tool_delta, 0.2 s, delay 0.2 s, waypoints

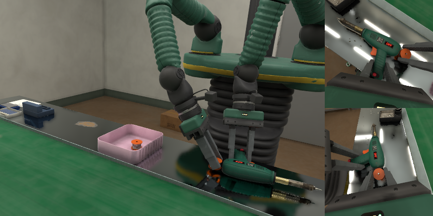R 169 343 645, 52 83 -21, -33 -3 -94, 34. L 250 354 688, -5 92 -39, -99 0 14, 38. Camera 373, 2 29 96, 100 -5 0

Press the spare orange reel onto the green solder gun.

R497500505500500500466 L500499499499501501490
